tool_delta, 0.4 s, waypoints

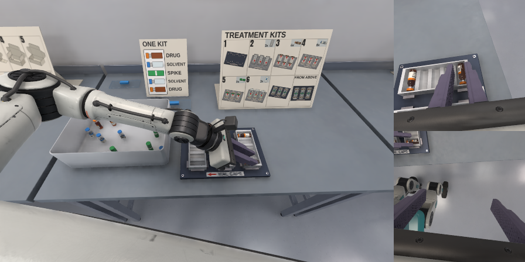R 362 163 84, 0 100 0, 98 0 -17, 128. L 172 435 231, 78 63 3, 3 0 -100, 21. Base. Head 10 52. Camera 485, 0 79 61, 100 0 0

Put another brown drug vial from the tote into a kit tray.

L516489457497489503500 B500500500
